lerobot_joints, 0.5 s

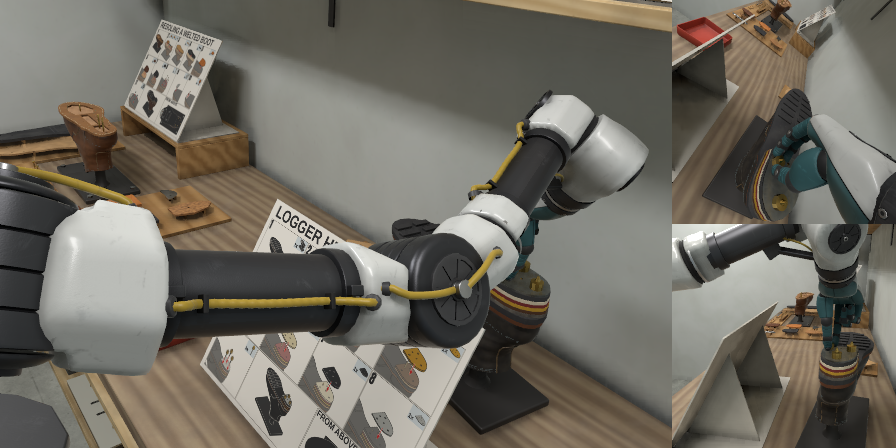R joints 52 52 52 65 -94 -57, 491 -597 238, 0 0 -100, 85 53 0, 9, tips 16 34 124, 25 58 126, 6 59 125, -10 42 56, -22 42 51. Torso joints 405. Base. Camera -267 -396 658, 90 4 -44, 7 -100 4
{"j1.pos": 52.3, "j2.pos": 52.3, "j3.pos": 51.5, "j4.pos": 64.9, "j5.pos": -93.8, "j6.pos": -56.7, "grip.pos": 10, "thumb_x.pos": 15.9, "thumb_y.pos": 34.0, "thumb_z.pos": 124.4, "index_x.pos": 24.8, "index_y.pos": 58.0, "index_z.pos": 125.7, "middle_x.pos": 6.5, "middle_y.pos": 58.7, "middle_z.pos": 125.1, "ring_x.pos": -10.0, "ring_y.pos": 42.3, "ring_z.pos": 56.1, "little_x.pos": -21.8, "little_y.pos": 42.2, "little_z.pos": 50.8, "t1.pos": 404.8, "forward.pos": 0.0, "left.pos": 0.0, "turn_left.pos": 0.0}

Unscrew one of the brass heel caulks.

{"j1.pos": 25.7, "j2.pos": 59.8, "j3.pos": 82.5, "j4.pos": 54.6, "j5.pos": -74.3, "j6.pos": 3.1, "grip.pos": 23, "thumb_x.pos": 16.0, "thumb_y.pos": 27.7, "thumb_z.pos": 124.8, "index_x.pos": 24.7, "index_y.pos": 66.7, "index_z.pos": 125.5, "middle_x.pos": 6.6, "middle_y.pos": 64.9, "middle_z.pos": 125.5, "ring_x.pos": -10.0, "ring_y.pos": 42.3, "ring_z.pos": 58.1, "little_x.pos": -21.7, "little_y.pos": 41.2, "little_z.pos": 53.3, "t1.pos": 404.7, "forward.pos": 0.0, "left.pos": 0.0, "turn_left.pos": 0.0}
